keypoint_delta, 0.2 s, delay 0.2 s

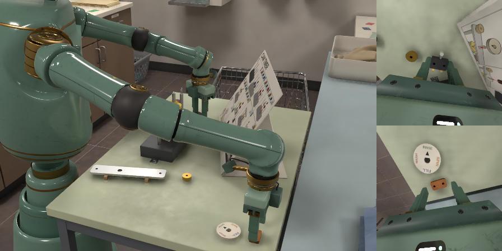R 164 629 746, 0 100 0, 41 0 91, 58. L 46 631 1383, 1 100 0, 63 -1 -77, 40. Base. Camera 662, 0 44 90, 100 0 0

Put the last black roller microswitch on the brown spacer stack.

L499435500494501510506500492 B500500500
